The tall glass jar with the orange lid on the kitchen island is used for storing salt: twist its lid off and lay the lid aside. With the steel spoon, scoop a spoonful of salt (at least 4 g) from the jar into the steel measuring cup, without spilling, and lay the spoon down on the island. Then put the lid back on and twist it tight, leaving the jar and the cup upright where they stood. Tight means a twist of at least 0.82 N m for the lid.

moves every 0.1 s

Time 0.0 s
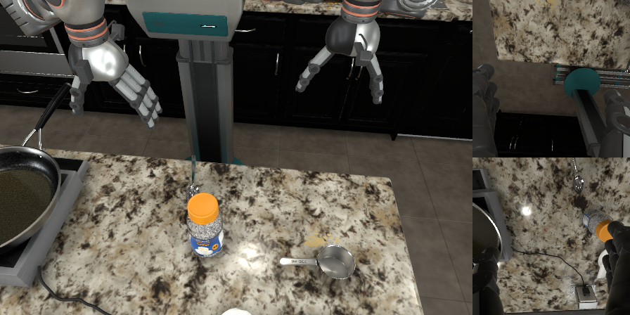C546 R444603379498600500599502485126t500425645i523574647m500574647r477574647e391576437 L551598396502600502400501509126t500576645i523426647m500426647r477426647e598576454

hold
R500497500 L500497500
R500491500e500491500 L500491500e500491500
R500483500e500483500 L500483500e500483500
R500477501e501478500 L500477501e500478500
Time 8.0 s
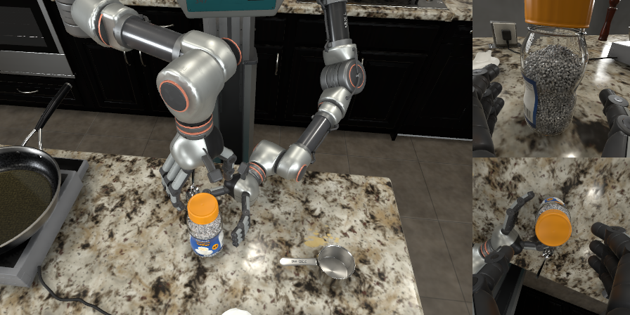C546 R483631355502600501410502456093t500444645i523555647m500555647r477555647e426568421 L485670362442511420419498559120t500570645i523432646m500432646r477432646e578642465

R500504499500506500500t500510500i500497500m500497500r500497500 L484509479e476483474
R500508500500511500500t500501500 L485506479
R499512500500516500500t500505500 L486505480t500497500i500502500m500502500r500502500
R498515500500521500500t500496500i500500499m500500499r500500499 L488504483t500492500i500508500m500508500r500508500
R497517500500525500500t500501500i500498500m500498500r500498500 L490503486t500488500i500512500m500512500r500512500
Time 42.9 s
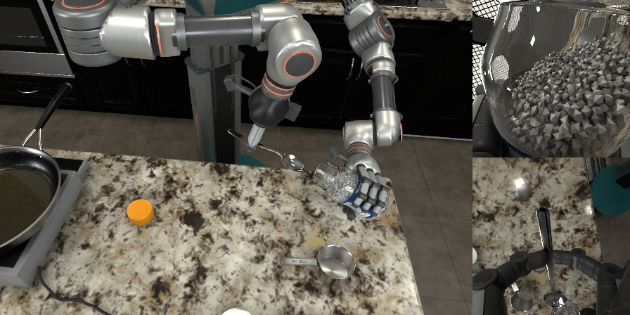C546 R506628385473596506531503595001t500488629i523595635m500507631r477596635e438566393 L568654360481503402454588511023t500528643i523488642m500487644r477482644e600622492

R499499501
hold
hold
hold
hold
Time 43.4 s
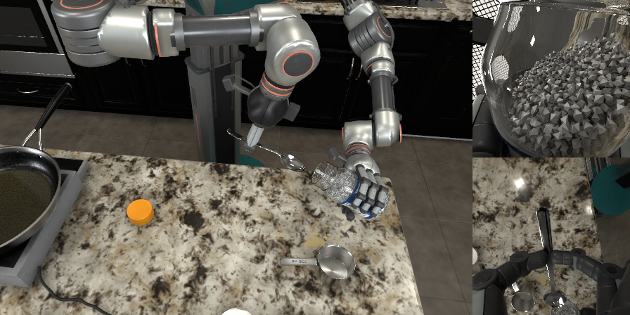C546 R506628385473596506532503595001t500488629i523595635m500507631r477596635e438566393 L567654360481503402454588511023t500528643i523488642m500487644r477482644e600622491

hold
hold
hold
L500498501500500500500
hold
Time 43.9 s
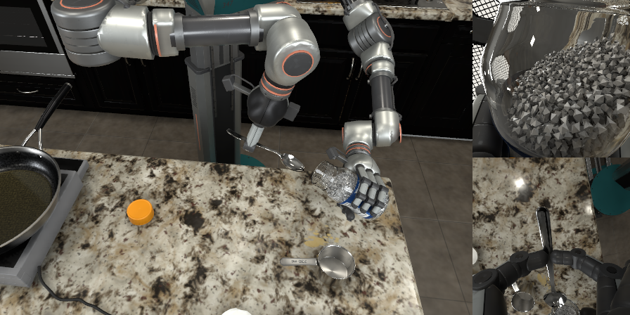C546 R506628385473596506532503595001t500488629i523595635m500507631r477596635e438566393 L567654360481503402454588511023t500528643i523488642m500487644r477482644e600622491

hold
R501500501
R504501502e504493500
R508502503499500501500e511490499
R513502504e513493499
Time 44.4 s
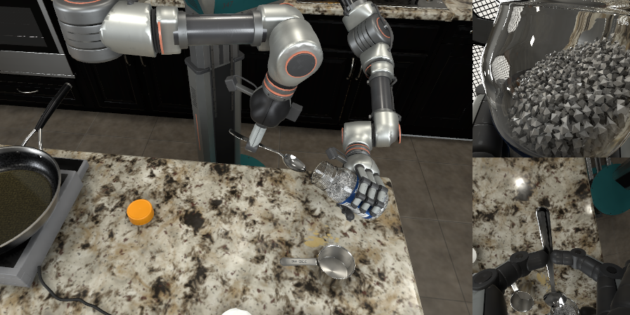C546 R507628385473596505532504595001t500488629i523595635m500507631r477596635e440564392 L567654360481502402454588511023t500528643i523488642m500488644r477482644e600622492

R516504505499500501500
R517506505
R518507502499500501500
R519508499500500501500
R521508497500500501500
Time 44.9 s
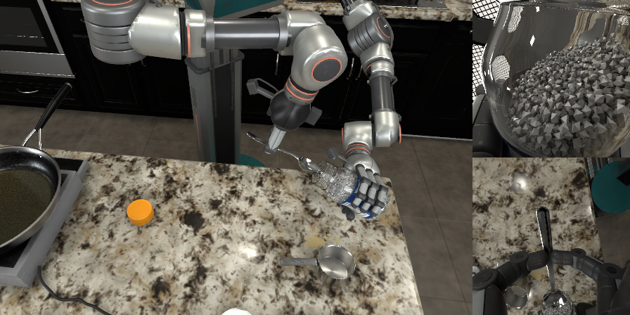C546 R517632386470595505532505595001t500488629i523595635m500507631r477596635e451565392 L567654360481502402454588510023t500528643i523488642m500487644r477482644e600622491

R522509495500500501500
R521510494500500501500
R519510493500500501500
R517509495500500502500
R515509497
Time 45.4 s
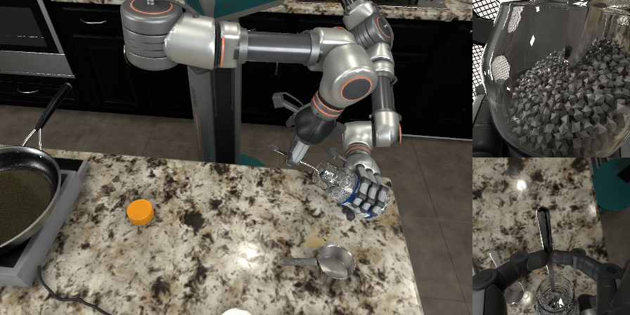C546 R527637383467594506532505595001t500488629i523595635m500507631r477596635e465568393 L567654360481502402454588510023t500528643i523488642m500487644r477482644e600622491

R514508497500500501500
R513507497500500501500
R512506497500499502500
R511506497 L499497501502500500500
R509505498499500499500
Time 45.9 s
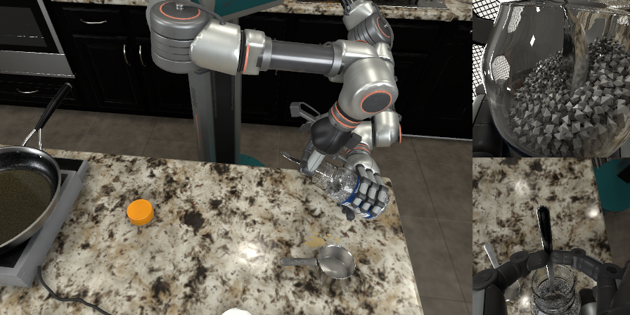C546 R535641380464593507531505595001t500488629i523595635m500507631r477596635e475571395 L567654360481502402454588511023t500528643i523488642m500488644r477482644e600622492

R505503500498500497500
R500500501498500495500e492495497
R496498502498500494500
R495496503498500494500t500503498m500495497
R494495503499500495500 L500498500
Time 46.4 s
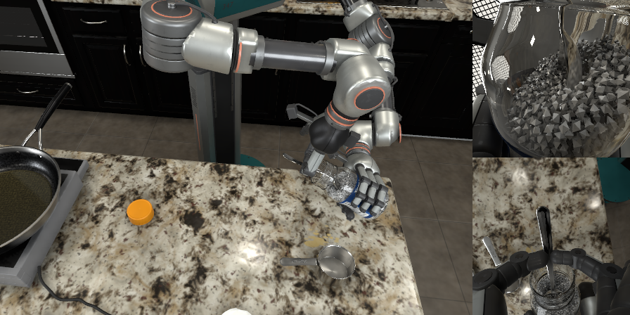C546 R536642380472596503532506595001t500488629i523595635m500507631r477596635e470570394 L567654360481502402454588511023t500528643i523488642m500488644r477482644e601623492

R493494503500500497500
R492493503
R492492504500500501500
R490492504500500502500
R489494504
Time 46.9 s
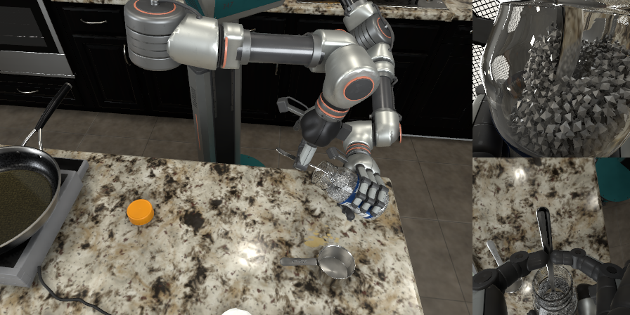C546 R532639382473596503532506595001t500488629i523595635m500507631r477596635e465568393 L567654360481502402454588511023t500528643i523488642m500488644r477482644e601623492

R487495505500500499500
R484498506499500496500
R483500506499500494500
R482502506498500493500
R482502506498500491500
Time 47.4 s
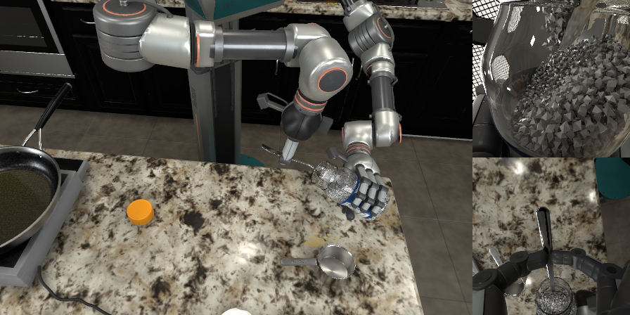C546 R524638384481598501532505595001t500488629i523595635m500507631r477596635e451568392 L567654360481503402454588511023t500528643i523488642m500488644r477482644e601623492

R482503506498501491500
R482503506497501491500
R482503507497500490500e462510505 Le501499500
R482503507497500490500
R483503505498500491500
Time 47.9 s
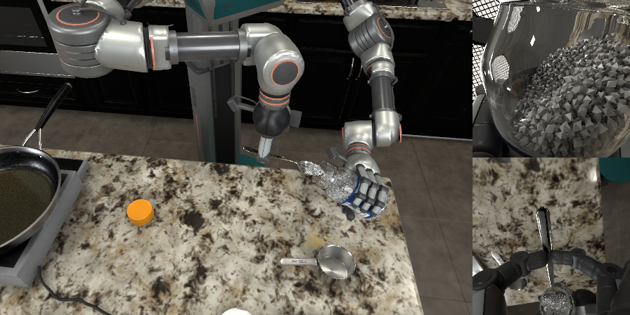C546 R515641387498600496533505594001t500488629i523595635m500507631r477596635e431572394 L567654360481503402454588511023t500528643i523488642m500488644r477482644e601623492

R487501504498500493500
R491501503499500495500
R495500503499500497500
hold
R499499501500500499500
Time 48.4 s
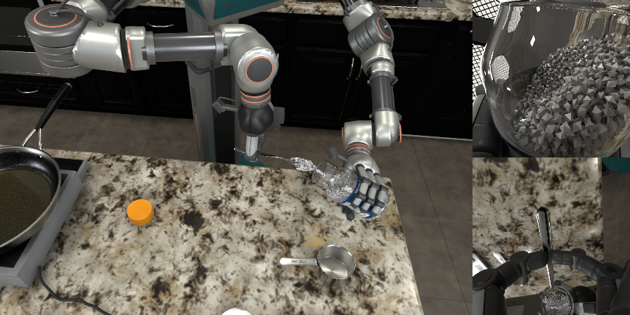C546 R511641388507600493534504594001t500488629i523595635m500507631r477596635e422573396 L567654360481503402454588511023t500528643i523488642m500488644r477482644e600623492

hold
hold
hold
hold
hold
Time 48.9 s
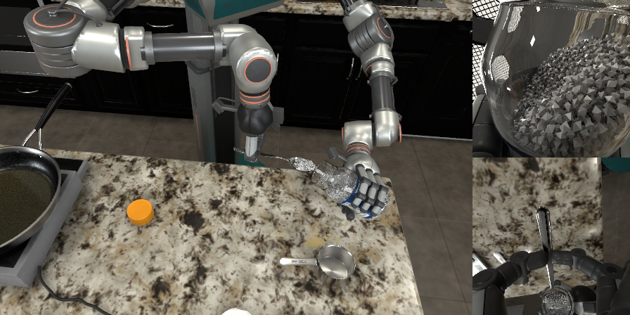C546 R511641388507600494534503594001t500488629i523595635m500507631r477596635e422573396 L567654360481503402454588511023t500528643i523488642m500488644r477482644e600623492

hold
hold
hold
hold
hold
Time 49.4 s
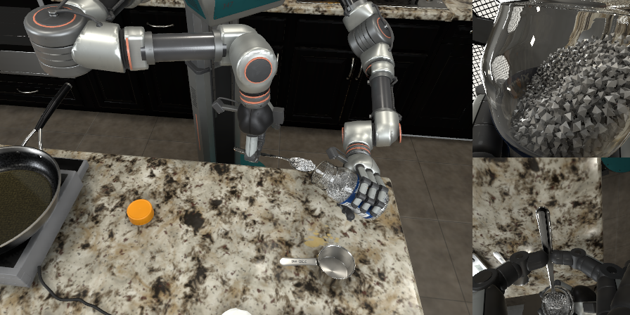C546 R511641388507600494534503594001t500488629i523595635m500507631r477596635e422573396 L567654360481502402454588511023t500528643i523488642m500488644r477482644e600623492

hold
hold
hold
hold
hold
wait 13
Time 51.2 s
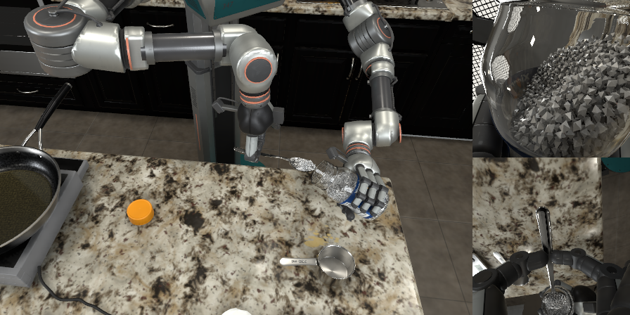C546 R511641388507600494534503594001t500488629i523595635m500507631r477596635e422573396 L567654360481503402454588511023t500528643i523488642m500488644r477482644e600623492

hold
hold
hold
hold
Rm500494496
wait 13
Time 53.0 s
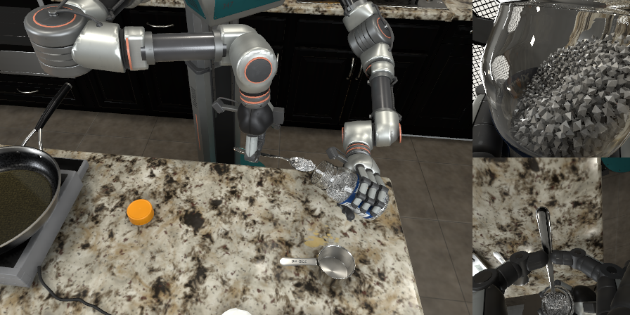C546 R511641388507600494534503594001t500488629i523595635m500507631r477596635e422573396 L567654360481502402454588511023t500528643i523488642m500488644r477482644e600623492

R501500499 L503498501502500502500e502495499
R502501497 L507498502502499505500e503494499
R503504494499501500500 L514498503503498510500e508494501
R504507491499502500500 L518499504504497514500e510497504
R507509486500502500500 L518498505505497516500e511500505
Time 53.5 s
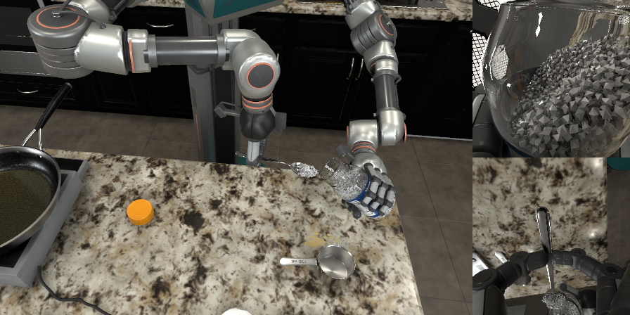C546 R513643385507600493535504594001t500488629i523595635m500507631r477596635e424574396 L573654361484503401441580512023t500528643i523488642m500488644r477482644e603621493

R509510482500502499500 L514498505505497517500e509501505
R509511479499503499500 L510498505504496517500e506503506
R510512477499503499500 L506498505504496517500e503505506
R509513477499503500500 L505498505504497517500e502507507
R508513477499503500500 L506498505504497517500e502507508
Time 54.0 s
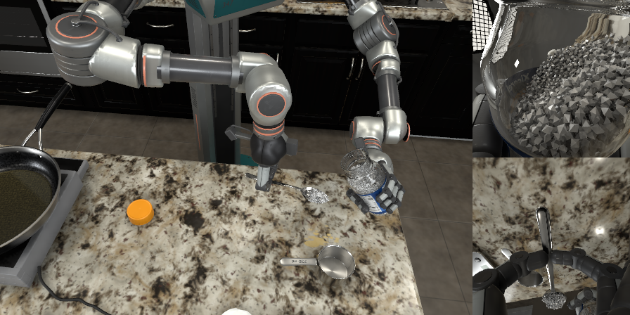C546 R518650374507600493539504592001t500488629i523595635m500507631r477596635e431577394 L578654363488504401420559512023t500528643i523488642m500488644r477482644e605623496

R509513477499503499500 L506498505504497517500e503506507
R510514477499503499500 L506499505504496517500e502506507
R509514477499504499500 L506498505504496517500e501507507
R509513478499504499500 L506498505504497517500e501507507
R510512478499503500500 L506499505505497517500
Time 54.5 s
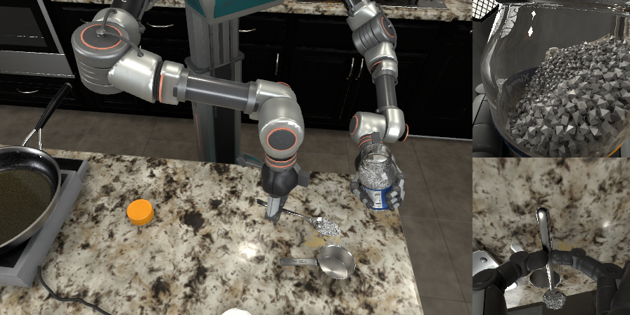C546 R524658360507599492546504589001t500488629i523595635m500506631r477596635e441581393 L581654366493508401404526509023t500528643i523488642m500487644r477482644e606627501

R510511479498503500500 L506499505504497517500
R508510483497502503500 L505499504504497515500
R506510487495501506500 L504499503503497512500
R505509492493499510500 L502498503502498508500
R504508496491498513500 L501499503502499505500
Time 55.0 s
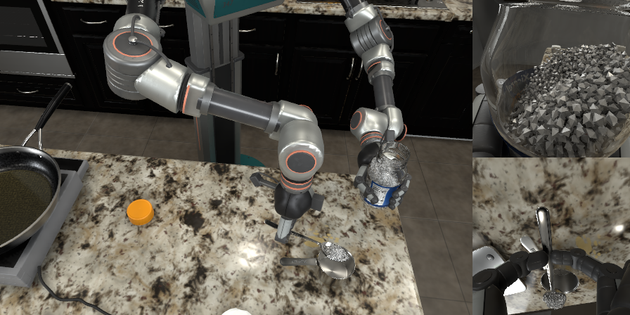C546 R528665350498599486547513587001t500488629i523595635m500506631r477596635e453584393 L584654368496511401400500505023t500528643i523488642m500487644r477482644e606630504

R502504498489498514500
R502501499488496514500
R501498499487495513500
R500497500486495512500
R500495500486495512500
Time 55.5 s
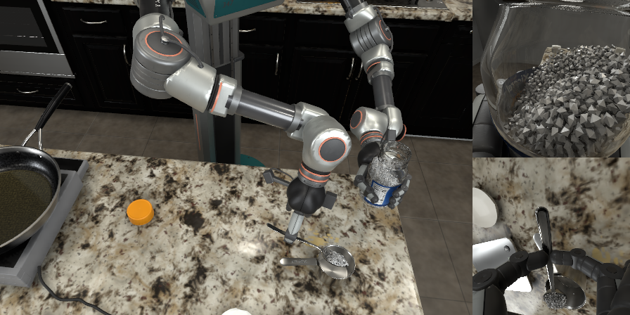C546 R527665348477591466535540585001t500488629i523595635m500506631r477596635e464584394 L584654368496511401400498504023t500528643i523488642m500487644r477482644e606631504

R501495500486494512500
R502495500486494512500
R502496501486494512500e519499503
R501496501486494512500
R500495501486495512500
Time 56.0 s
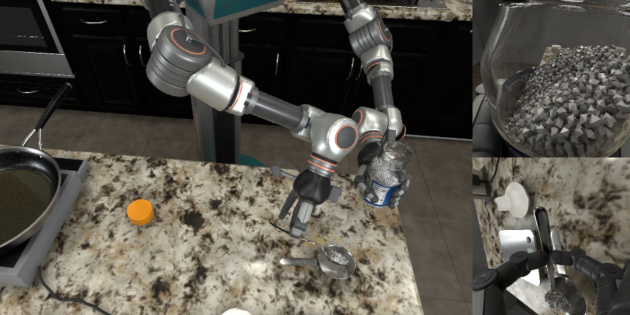C546 R527662346463570439512569572001t500487629i523595635m500506630r477596635e473584396 L584654368496511401400498504023t500528643i523488642m500487644r477482644e606632505

R501496501486495512500
R501496501486494511500
R500496500486493511500
R500495500487492511500
R501495500487492511500
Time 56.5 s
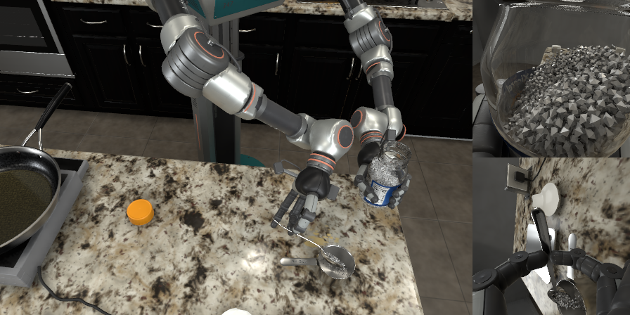C546 R527658344459543419487585551001t500487629i523595635m500506630r477596635e480587399 L584654368496511401400498504023t500528643i523488642m500487644r477482644e606631505

R501495500486492511500
R501495500486492510500
R501495500487492510500t500505497i500498501m500493496r500501499e502513504
R500496500488492510500e497518504
R500497501490493508500t500506496i500497502m500492495r500500499e495517503
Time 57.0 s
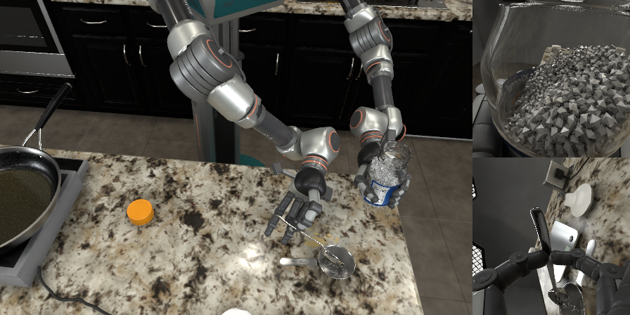C546 R528654343467514407464590526001t500487629i523593636m500506630r477595635e483592401 L584654368496511401400498504023t500528643i523488642m500487644r477482644e606631504

R499497501492495505500t500504498m500495498r500501499
R499498501495497503500i500500501e497509501
R500498501497499502500i500502499r500504497
hold
hold
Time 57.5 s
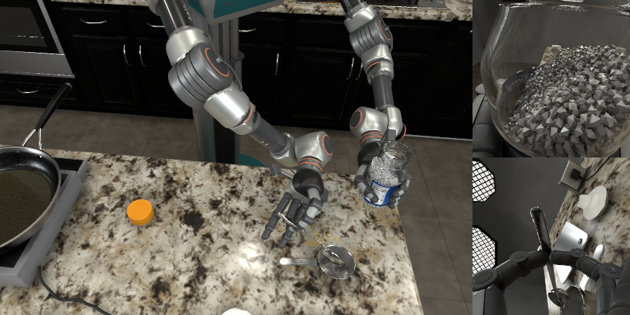C546 R529653343471504404458589517001t500487630i523593637m500506630r477594636e481596402 L584654368496511401400498504023t500528643i523488642m500487644r477482644e606631504

R499500500
hold
hold
hold
hold
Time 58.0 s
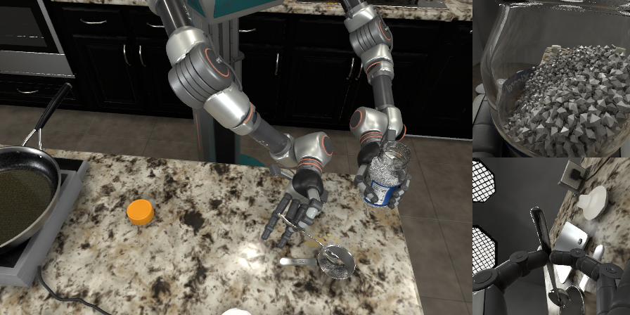C546 R529653343471504404458589517001t500487630i523594636m500506630r477597634e481596402 L584654368496511401400498504023t500528643i523488642m500487644r477482644e606631504

hold
hold
hold
hold
R499495503503502498500
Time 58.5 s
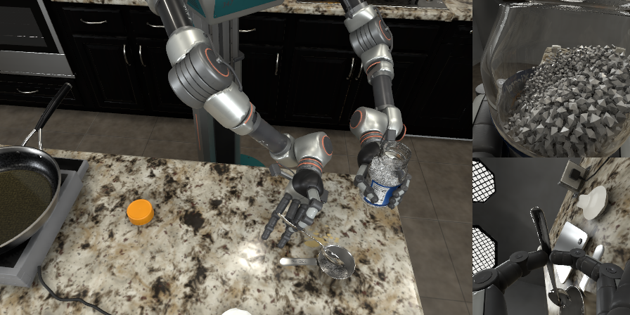C546 R529653343471504404458589517001t500487630i523594636m500506630r477597634e481596402 L584654368496511401400498504023t500528643i523488642m500487644r477482644e606631504

R499489507506504496500
R499481512509507493500
R499477517513511490500
R499481522516514487500
R500486527517515484500
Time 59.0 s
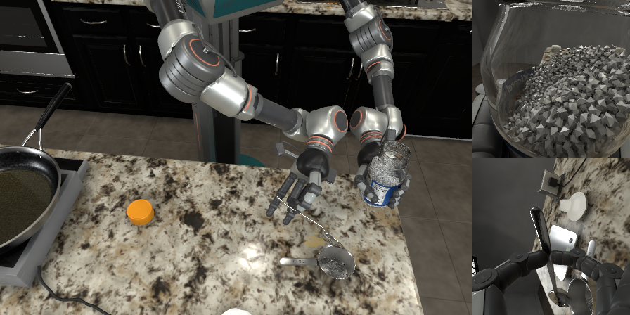C546 R528646351459529413476588540001t500487630i523594636m500506630r477597634e477590398 L584654368496511401400498504023t500528643i523488642m500487644r477482644e606631504

R499493531518516483500e496485495
R499497534519517482500e500477495
R499499536519518481500e497474495
R499502536519518480500e492472494
R498506537519518480500e488474494
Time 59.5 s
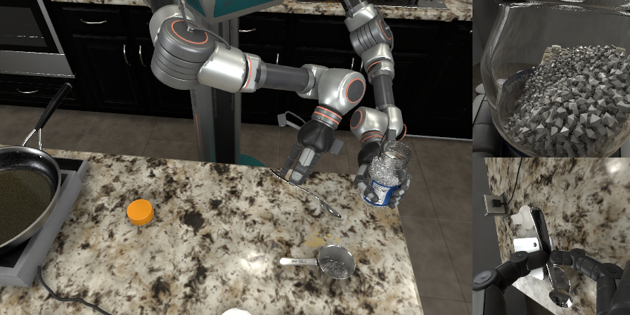C546 R527647371455569444521570569001t500487630i523594636m500506630r477597634e474579396 L584654368496511401400498504023t500528643i523488642m500487644r477482644e606630504

R498510537519518479500e482477494 Le500501499
R498514539518518479500e474490494
R498519542517517479500e469509495
R498524543516517478500
R497528544515517478500e460533500
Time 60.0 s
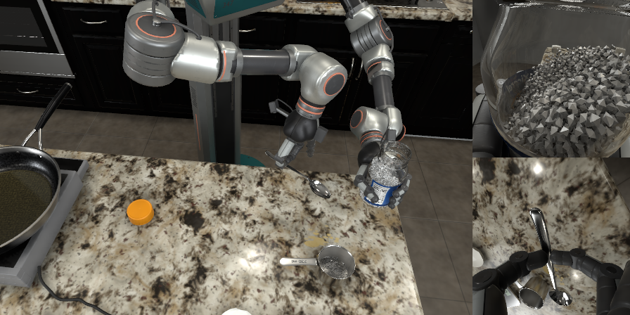C546 R528658395476595482564530571001t500487630i523594636m500506630r477597634e460577393 L584654368496511401400498504023t500528643i523488642m500487644r477482644e606630504

R496528541513515479500e458532502
R496525536511513482500e462526504
R497518527508509487500
R499511517505506492500
R499505508503503496500 L501499500
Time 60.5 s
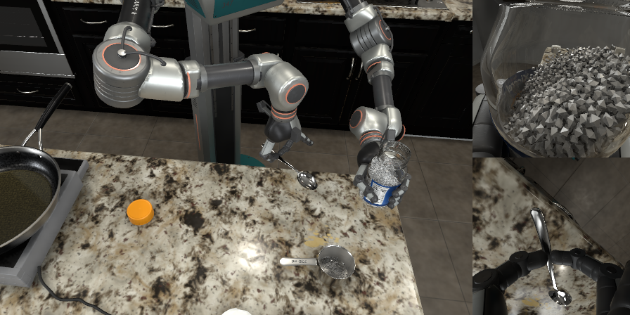C546 R528669411500600500581500559001t500487630i523594636m500506630r477597634e444590394 L584654368496511401400498504023t500528643i523488642m500487644r477482644e606630504

R499501503
hold
hold
hold
hold
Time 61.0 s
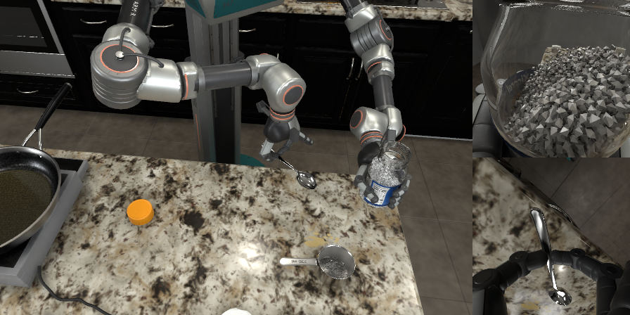C546 R528669413502600502582497558001t500487630i523594636m500506630r477597634e443590394 L584654368496511401400498504023t500528643i523488642m500487644r477482644e606630504

B500500494
B500500482
B500500468
R498500500 B500500454
B500500443
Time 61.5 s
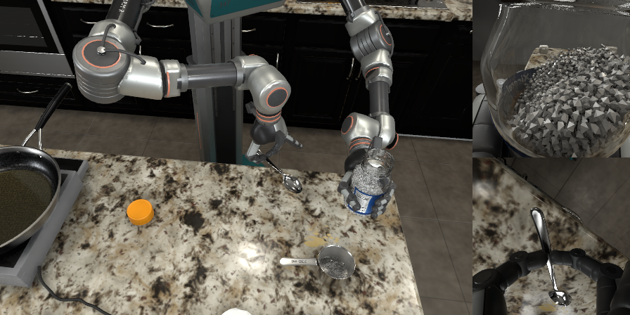C546 R518669410502600502586497550001t500487630i523594636m500506630r477597634e431590400 L569654361487511401401498513023t500528643i523488642m500487644r477482644e603630494

B500500435
B500499430
B500499428
B499500429
B500500434
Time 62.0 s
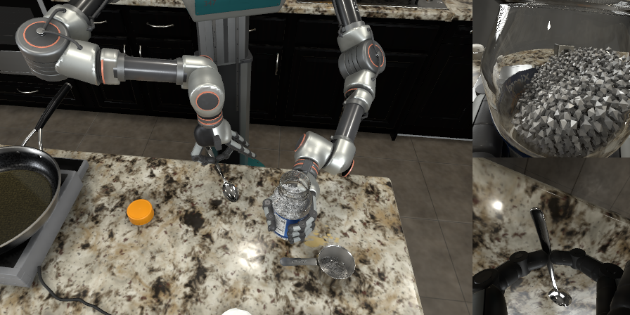C546 R487670408503600502596497529001t500487630i523594636m500506630r477597634e397590421 L525654348464511407407498536023t500528643i523488642m500487644r477482644e588630467

B501500441
L502499500502500500500 B500500451
B499500464
L501498501501500500500 B500500478
hold
